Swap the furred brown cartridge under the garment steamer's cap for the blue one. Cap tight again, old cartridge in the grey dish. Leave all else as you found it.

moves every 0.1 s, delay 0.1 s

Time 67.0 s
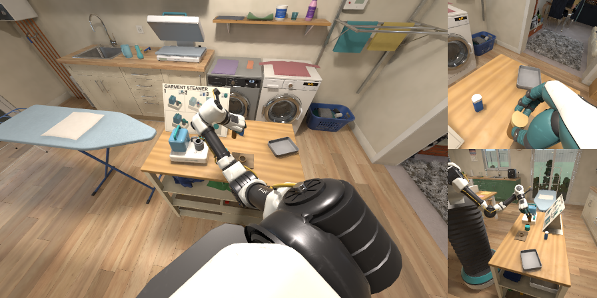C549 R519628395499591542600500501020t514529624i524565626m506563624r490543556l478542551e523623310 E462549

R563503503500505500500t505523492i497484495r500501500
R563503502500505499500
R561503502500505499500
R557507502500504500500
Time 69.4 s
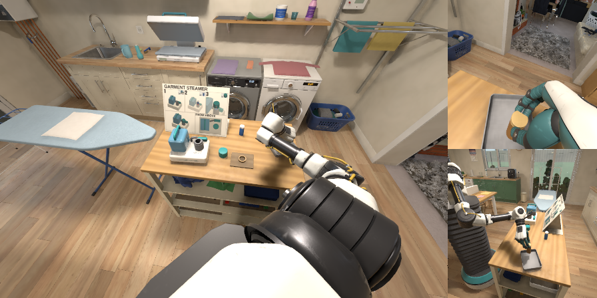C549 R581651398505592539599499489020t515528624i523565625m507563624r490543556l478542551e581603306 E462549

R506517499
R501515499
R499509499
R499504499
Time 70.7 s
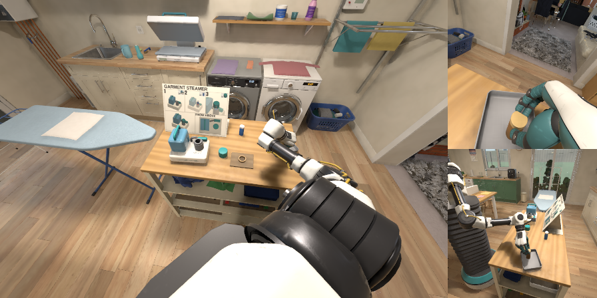C549 R583656398506593537600497492032t515523624i524571626m507569624r490543556l478542551e579606304 E462549

R477469509501491495500t500489500i500511500r500499505l500499504
R459478522501481491500r500499503l501499503
R449484530501475489500i500501500r500501504l501499505
R447488533500473488500
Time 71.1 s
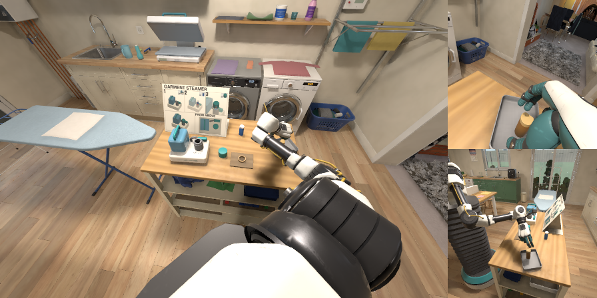C549 R569646406507592540598487514054t515512624i524582626m507581625r490541561l479539556e569612307 E462549

R448493533496473490500r500501503l500500504
R449497533492472492500r500500502
R452500532488472494500
R454503531485473496500r500499501
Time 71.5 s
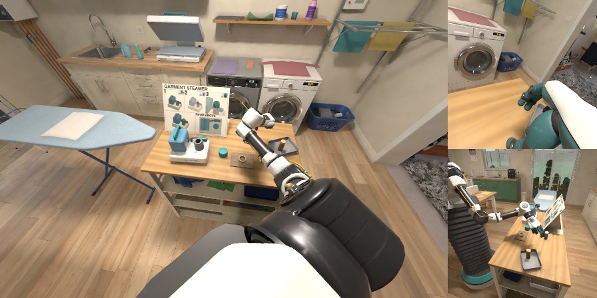C549 R548645420503595531582480553054t515512624i524582626m507581625r490541565l478539560e550617314 E462549

R455506531482474497500
R457507530482476498500r500499501
R463506524485480499500
R472503516489485499500
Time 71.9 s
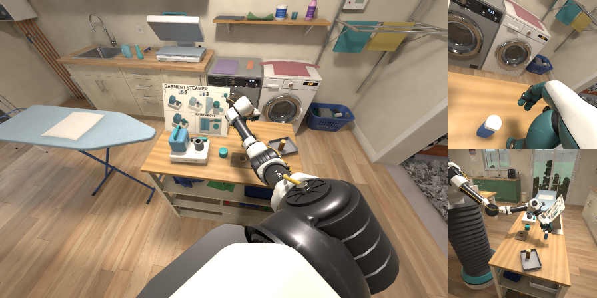C549 R532648431500600506559496581054t515512624i524582626m507581625r490540566l478539560e529607328 E462549

R485501507494491499500
hold
hold
hold
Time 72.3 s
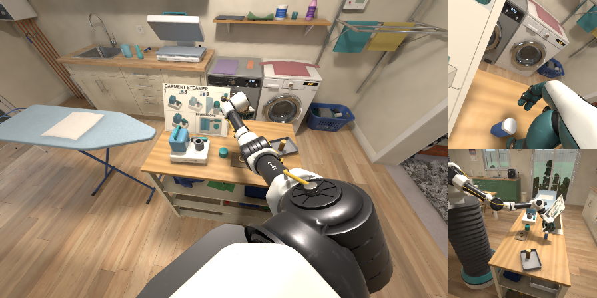C549 R528649434500600500552500585054t515512624i524582626m507581625r490540566l478539560e525602331 E462549

hold
hold
R499497498
R499497497
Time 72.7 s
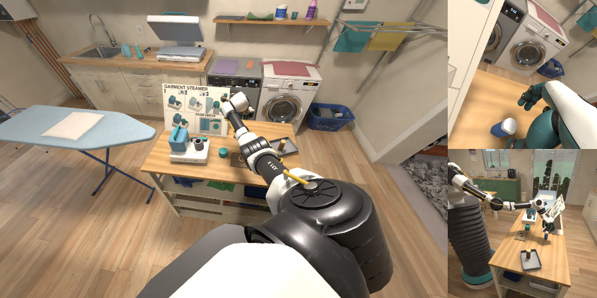C549 R528649434500600500552500585054t515512624i524582626m507581625r490540566l478539560e524602331 E462549

hold
hold
hold
R501509498t500504500i500499500m500499500
R501519498500499500500t500509500i500496500m500496500r500500498l501500498
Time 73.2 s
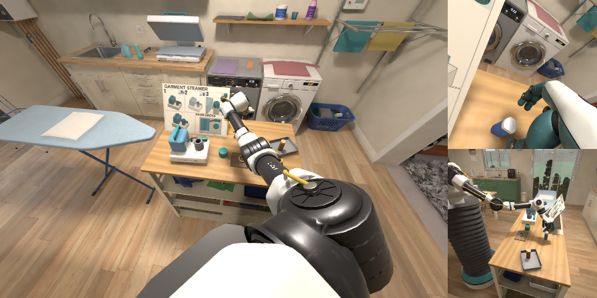C549 R528649433500600501552499585054t515512624i524582626m507581625r490540566l478539560e524603331 E462549

R501522498t500504500i500498500m500498500r499500500l501500500
R500517498t500511499i500494499m500494499r500500498l500500498
R500509498t500503500i500495500m500495500r500500501l500500501
R500503498t500503500i500495500
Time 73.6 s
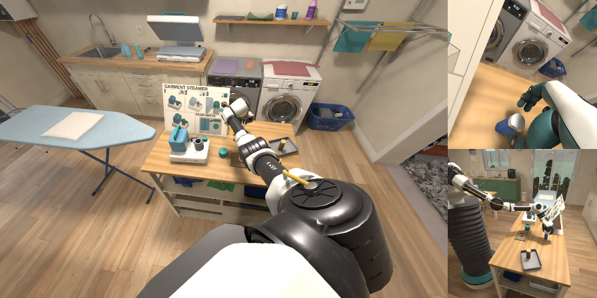C549 R528659433500600500552500586039t515522624i524576625m507576625r490540565l479539558e523602331 E462549

Rt500502500i500496500m500496500
Ri500495500m500496500
Rt500503500i500495500m500496500
Rt499503500i500495500m500496500
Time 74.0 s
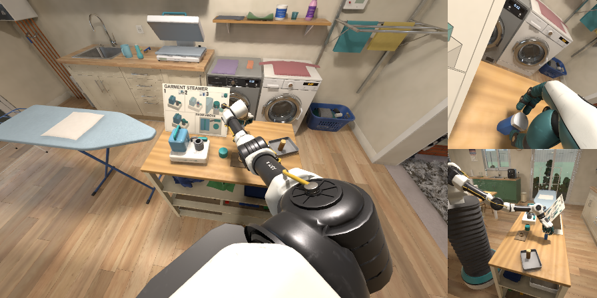C549 R528659433500600500552500586031t516524624i524570625m507571625r490540566l479539560e523602331 E462549

Ri500495500m500496500
Rt500503500i500495500m500496500
R501498497t500503500i500495500m500496500
Rt500503500i500495500m500496500
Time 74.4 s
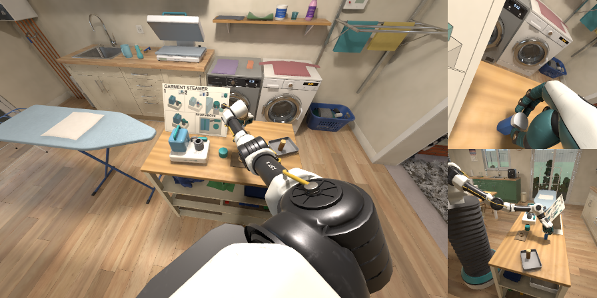C549 R528659433500600500552500586023t515527624i524564625m507566625r490540566l479539560e523602331 E462549

Rt500499500i500500499m500496500
R500497498t500504499i500497499m500499499
Rt501514496i499493498m499496498r500500498l500500498
Rt502520495i499491498m499493497r500500497
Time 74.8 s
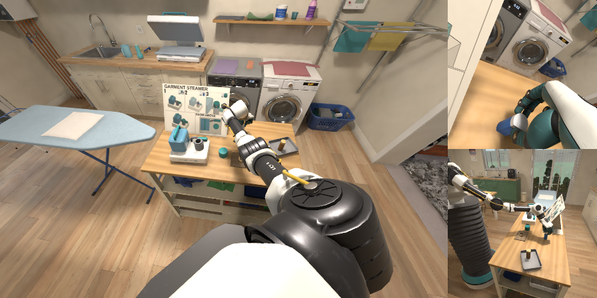C549 R528659433500600500552500586021t515527624i524562625m507563625r490540566l479539560e523603331 E462549

R500488498500496500500t502518495r500500497l501500497
R500471498500490500500i498490497m500492497r500500497
R495459494500482500500r500500497l501501497
R484458488500475500500t502517495m500491497r500500497
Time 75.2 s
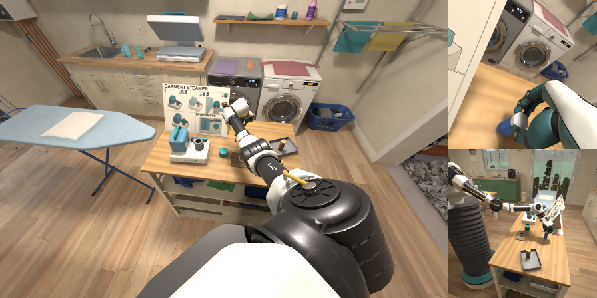C549 R528652433500600500543500590018t515530624i524562625m506563625r490540562l479539556e529606329 E462549

R474464481500470500500t503521493i498488496m500490496r500500497l500500498
R465472476500467500500t503524491i498486495m500489495r500501497l500500498
R458479473499465500500l500500498
R456481472499465500500t503523492m499489495r500501498l500501498
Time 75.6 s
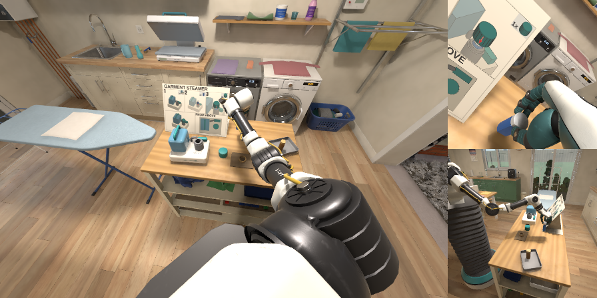C549 R516639425501600501500499600018t515530624i524562625m507563625r490540558l479540553e536611325 E462549

R457481472499465501500
R457482472499465501500
R457482472499465501500r499501499l500501499
R457482472500465501500
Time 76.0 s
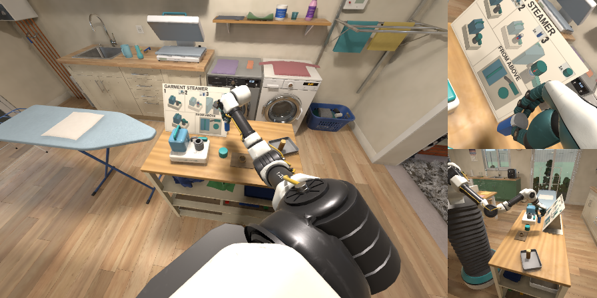C549 R498632414501600500450500587017t515530624i524562625m506563625r490541557l479541552e535612324 E462549

R456483472500465501500
R456486472499465501500r500502499
R456490472499466501500
R459498473499468500500
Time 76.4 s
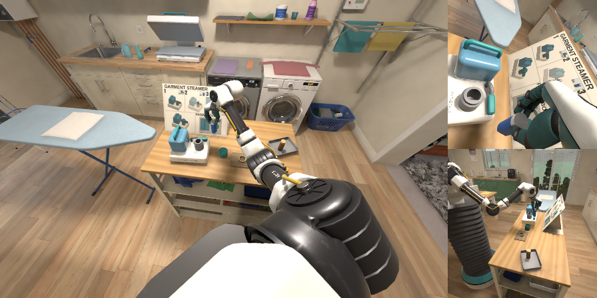C549 R480626403500600500414500551017t515530624i524562625m506563625r490543556l478542551e526610326 E462549

R463502476500471500500
R469504479500475501500
R477503484499482501500
R488501491499491500500
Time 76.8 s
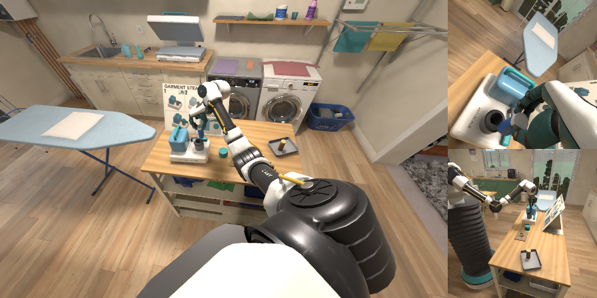C549 R465628394500600500401500514017t515530624i524562625m506563625r490543555l478542551e516609326 E462549

hold
hold
hold
hold
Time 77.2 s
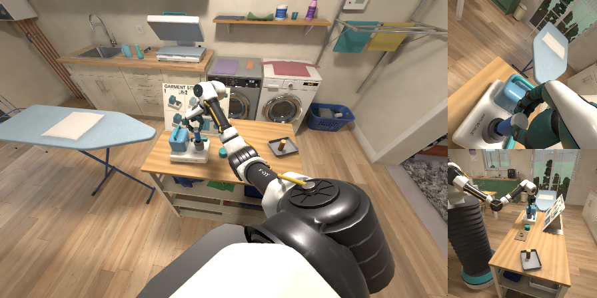C549 R463628393500600500400500509017t515530624i524562625m506563625r490543555l478542551e515608326 E462549

hold
R499499499
hold
R500498499
hold
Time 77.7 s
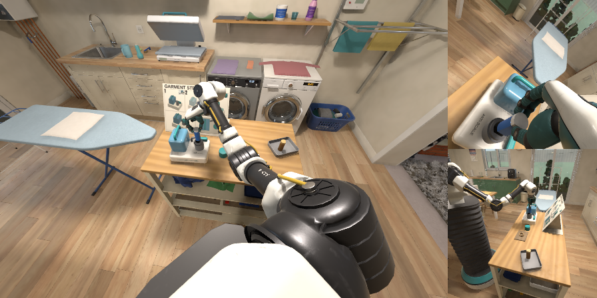C549 R463628394500600500400500509017t515530624i524562625m506563625r490543555l478542551e515608326 E462549

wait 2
R500500498500501501500
R500501498499502502500
R501501498499502502500
R501502498499501502500
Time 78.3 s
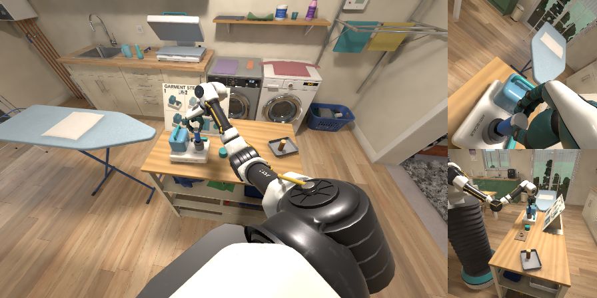C549 R463629393498600499401498511017t515530624i524562625m506563625r490543555l478542551e516609325 E462549

R500503498
R499503498
R499503498
R499504498
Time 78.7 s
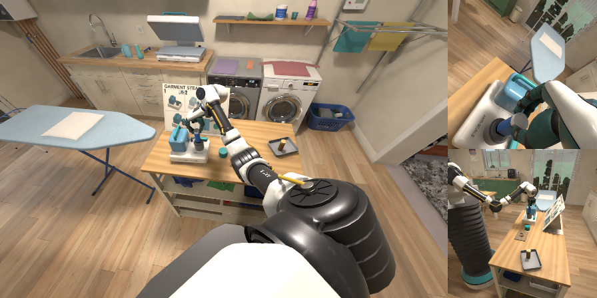C549 R463631393497600498401497511017t515530624i524562625m506563625r490543555l478542551e517610325 E462549

R500504498
R500504498
R500503499
R500503499
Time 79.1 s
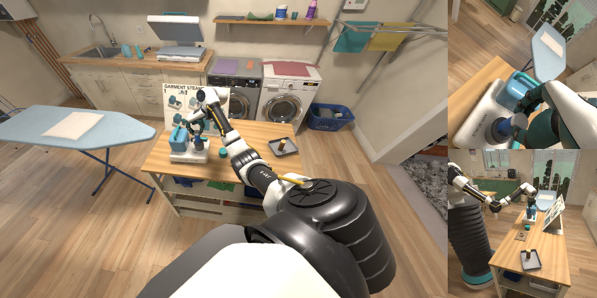C549 R463634393497600498401497511017t515530624i524562625m506563625r490543555l478542551e517610324 E462549

R500503498
R500504498
R500504498
R499504499
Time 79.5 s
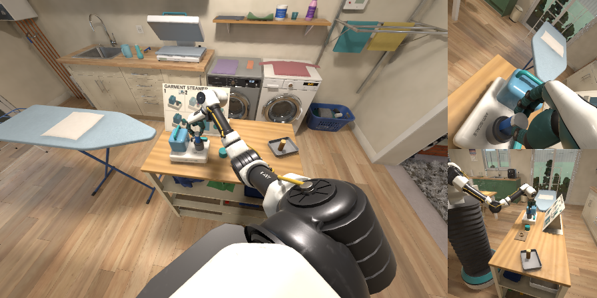C549 R463636393497600498401497511017t515530624i524562625m506563625r490543555l478542551e517611324 E462549

R499503499
R500503499
R500503498
R500503498
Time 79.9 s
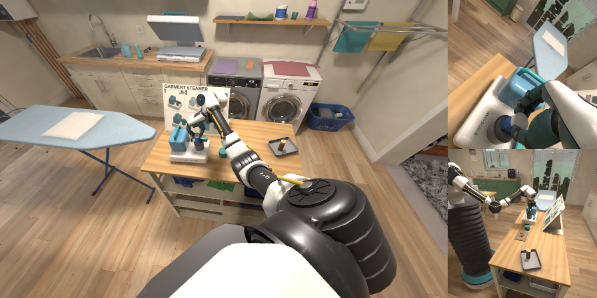C549 R463639393497600498401497511017t515530624i524562625m506563625r490543555l478542551e517611323 E462549

R500503498
R500504499
R500504499
R500503498
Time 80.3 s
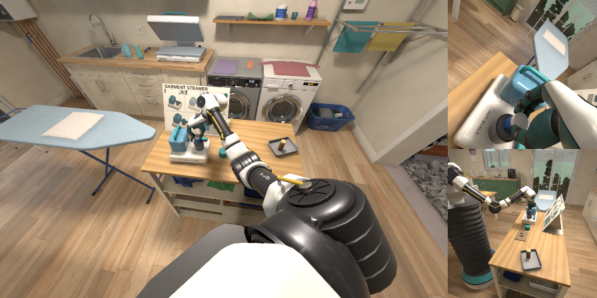C549 R463641393497600498401497511017t515530624i524562625m506563625r490543555l478542551e517612323 E462549

R500503498t504524492i497485495
R500504498
R500504499
R500504499
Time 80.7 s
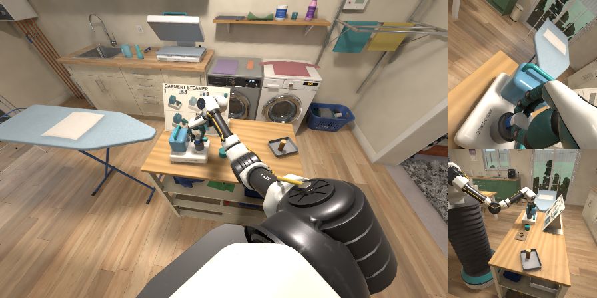C549 R463644393497600498401497511017t515530624i524562626m506563625r490543555l478542551e517613322 E462549

R499503499
R500502498
R500500498
hold
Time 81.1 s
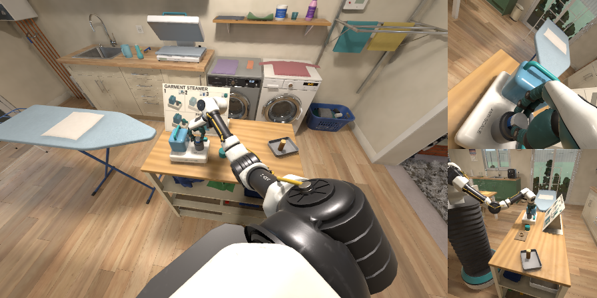C549 R463645393497600498401497511017t515530624i524562626m506563625r490543555l478542551e517613322 E462549

hold
R500500499500499500500t502515496i498491497m500494498
R500500499500498500500t500503500i500498500m500499500
R500500498500497500500t500498500i500502500m500502500
R501498498501497499500t500500499i500501500m500501500
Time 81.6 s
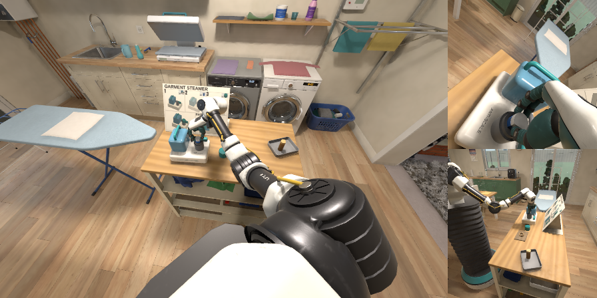C549 R463645394497600498400497510020t515528625i524563626m506563625r490543555l478542551e517612323 E462549

R505486498503500499500t500498500i500502500m500502500
R512473497506501499500t500499500i500500499m500501500
R531478495513500501500t500490500i500513499m500511500r500498502l500499502
R549491493518497504500t500495500i499507499m500506499r500498504l500498504
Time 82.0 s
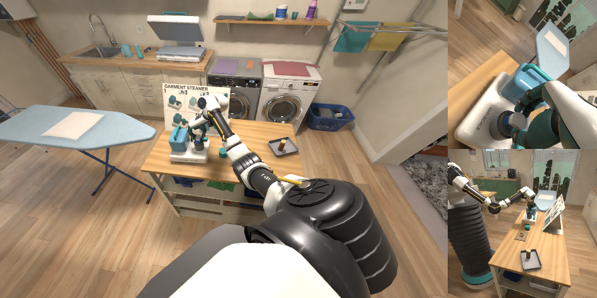C549 R467638393498600505400497509026t515526624i525567626m506568626r490543556l478542551e526615320 E462549

R556506492515495504500t500485500i499517500m500516500r500497505l501497504
R552516494507494502500t500495500i499504500m500505500r500499506l501499505
R539531498495494498500t500486500i500511500m500513500r500500504
R527540501486495495500i500508500m500508500r500500504l500501503
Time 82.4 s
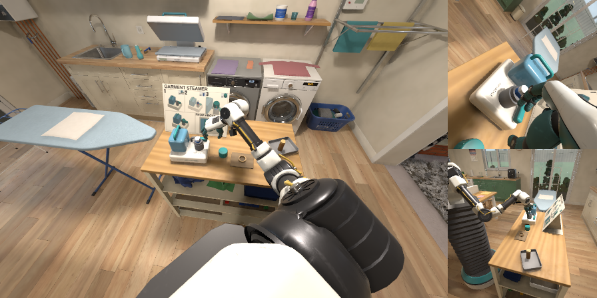C549 R488643392494598521400494501051t515514624i524580625m506580625r490540562l479539557e551615316 E462549

R516536501485497495500l500500502
R510526500488498495500r500500502
R505513499493499497500
R502503498
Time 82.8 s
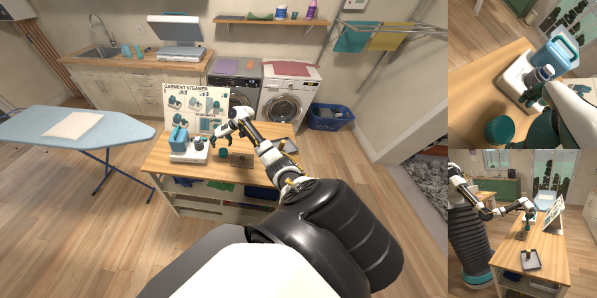C549 R496657391500600501400500497069t515505624i524589626m506588625r490540565l478539559e546614319 E462549

hold
R501498498500500500500
hold
R499500499t500502500m500499500
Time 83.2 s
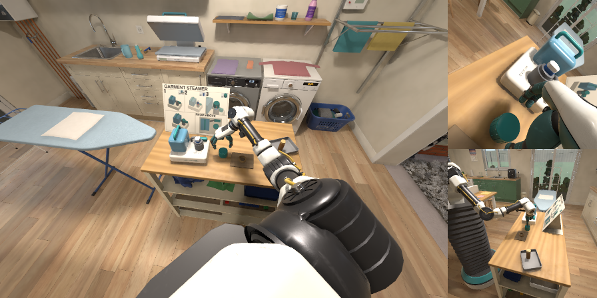C549 R496658391500600500400500497069t515505624i524589625m506588625r490540566l478539559e545614320 E462549

R501512499t500501500i500499500
R503524498t500501500i500500499
R503528497t500506500i500497500m500497500
R501523498t500501500i500499500m500499500
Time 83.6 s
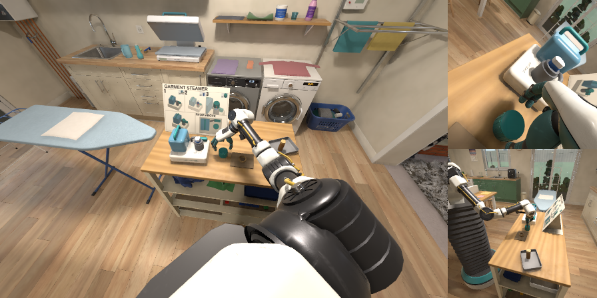C549 R497665391500600500400500497067t515506624i524588625m506587625r490540566l478539559e544615318 E462549

R500513498
hold
hold
Rt500505500i500495500m500495500
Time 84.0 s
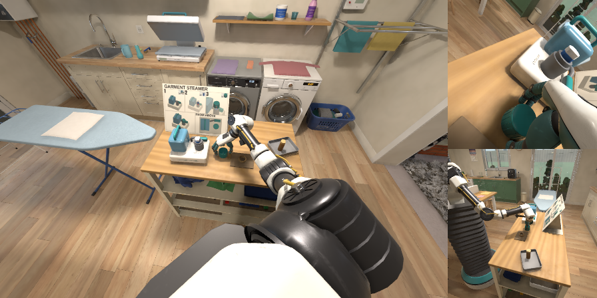C549 R497670391500600500400500497064t515507624i524587625m506586625r490540566l478539559e543616318 E462549

R500498499
Rt500505500i500495500m500495500
Rt500504500i500495500m500495500
Rt500504500i500495500m500495500
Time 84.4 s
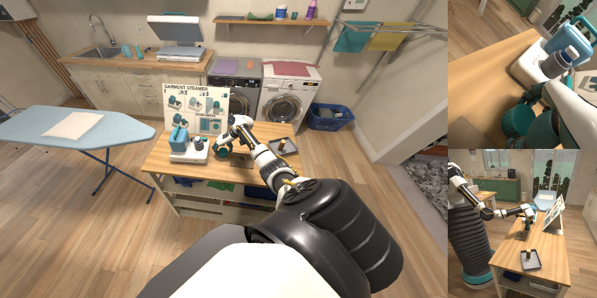C549 R497670391500600500400500497054t515512624i524581625m506581625r490540566l478539559e543616318 E462549

Rt500504500i500495500m500495500
Rt500504500i500495500m500495500
Rt500499500i500495500m500501500
Rt501508499i500497500m500497499
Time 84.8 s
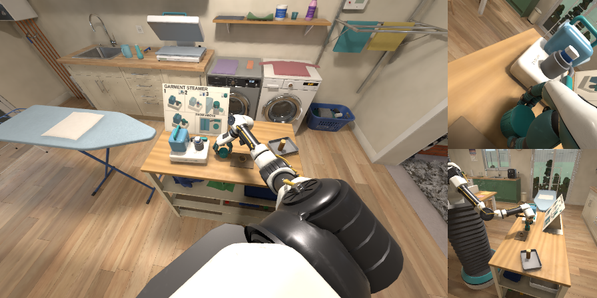C549 R497670391500600500400500497047t515514625i524576625m506576626r490540566l478539559e543616318 E462549

Rt502525495i499491498m500489497r500500498l501500498
Rt503539489i498484496m500482494r500500497
Rt503540487i498481495m500480493r500500497l501500497
Rt503541487i498478495m499478493r500500497
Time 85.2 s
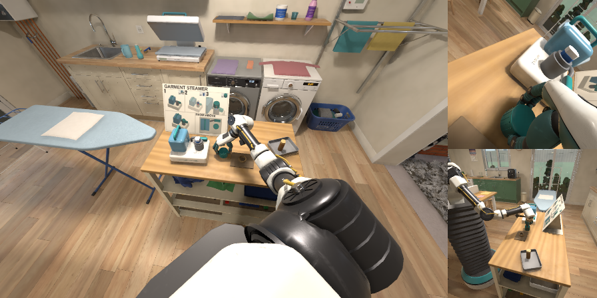C549 R497670391500600500400500497043t515517624i524575625m506576625r490540563l479539557e543616318 E462549

Rr500500497l500500498
Rt504541486r500500497l500500498
Ri497480495r500500497l500501498
hold
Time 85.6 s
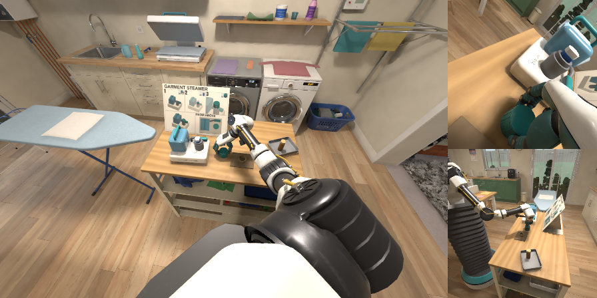C549 R497670391500600500400500497043t515517624i525574625m505575625r490540560l479539555e543616318 E462549

R500495499r500501498l500501498
R500481499500498499500
R499463499500495499500
R498449499500493500500m501480493r499501498l500501498
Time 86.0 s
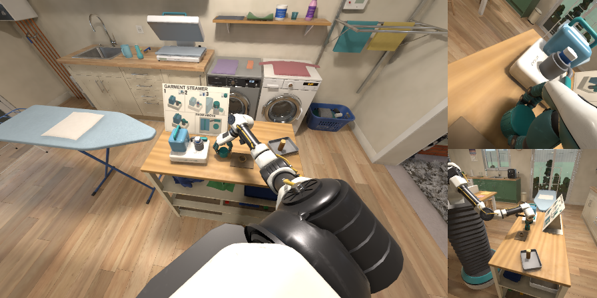C549 R497666391500600500400500495043t515517624i524574625m505575625r490541558l479541552e544614319 E462549

R495443499500492500500
R485444499500489500500
R473449500499486500500r500502499
R460459501499484500500
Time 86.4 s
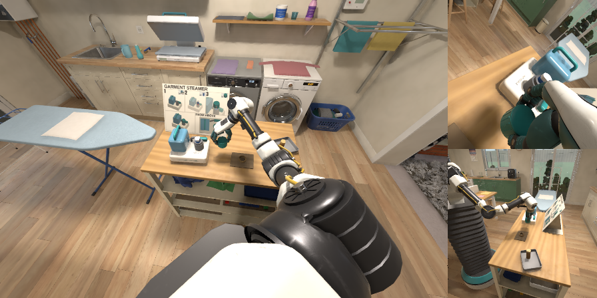C549 R493643391500600501402500481043t515517624i525574625m506575625r490542556l478542551e538608326 E462549

R453470501500483500500
R452485501500485500500
R455496501500489500500
R462502500500492500500
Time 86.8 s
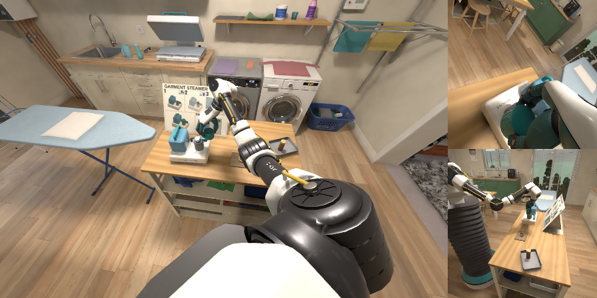C549 R474634392500600500409500459043t515517624i525574625m506575625r490543555l478542551e515600332 E462549

R471503500501495500500
R484502499
R495500498500499500500
hold
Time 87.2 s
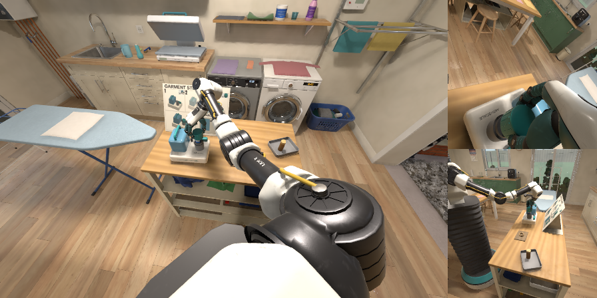C549 R464635393500600500411500454043t515517624i525574625m506575625r490543555l478542551e507595333 E462549

hold
R500502498
R499507497
R499510497
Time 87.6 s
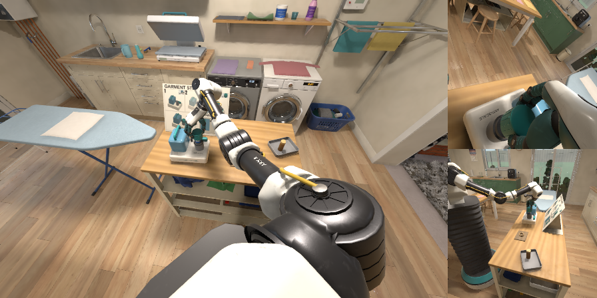C549 R464636393500600500412500453043t515517624i525574625m506575625r490543555l478542551e507596332 E462549

R500510498501500499500
R500508498
R500505498
R500502498
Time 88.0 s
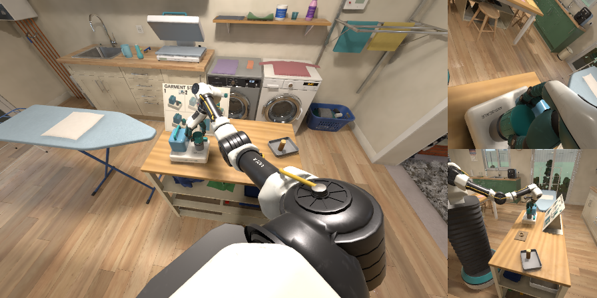C549 R464641393501600500412501453043t515517624i525574625m506575625r490543555l478542551e507596332 E462549

hold
hold
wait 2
R499498498t505542485i496479494
R499499498500500501500
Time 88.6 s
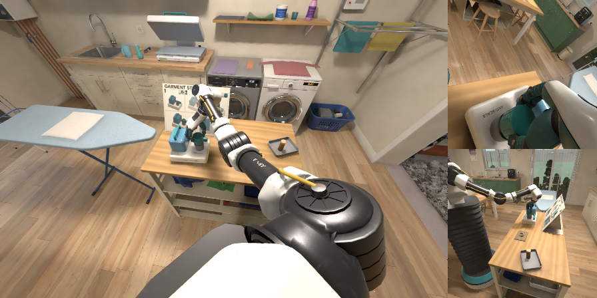C549 R464642393501600500412501453043t515517624i525574625m506575625r490543555l478542551e507596332 E462549

hold
R500500498
R500501498
R500501498
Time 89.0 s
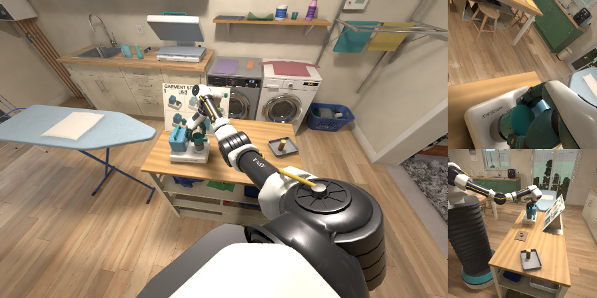C549 R464642393500600500412500453043t516517624i523574625m506575625r490543555l478542551e507597332 E462549

hold
Rt502535490i499483496m500484495
Rt501530492i499485497m500486496
hold
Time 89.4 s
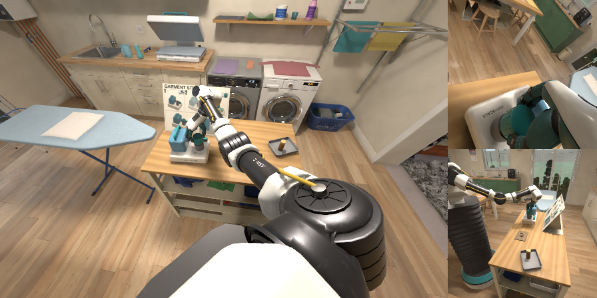C549 R464643393500600500412500453043t516516624i524574625m506575625r490543555l478542551e507597332 E462549

R500499498
hold
R500499498500508500500t501533491i498484496m500485495
R500499499500522499500t501535490i498483496m500484495
R500499498500532500500t501536489i498482495m500483495
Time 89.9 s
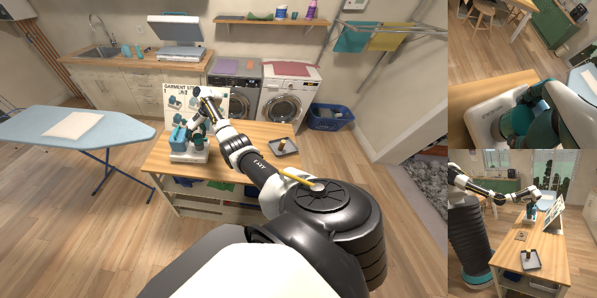C549 R464643393500600500406500467043t516516624i524574625m506575625r490543555l478542551e510602329 E462549

R500500499500539500500t502542485i497479494m500480493
R499500499500547500500
R499500500500554500500
R500500500500556500500
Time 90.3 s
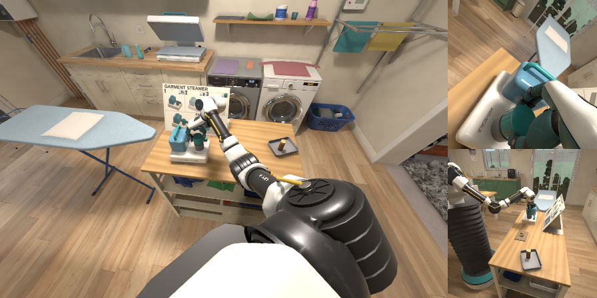C549 R463643393500600499405500531043t515517624i524574625m506575625r490543555l478542551e517616318 E462549

R500500500501556499500
R501500500501556499500
R501500500500556499500
R502500500500556499500
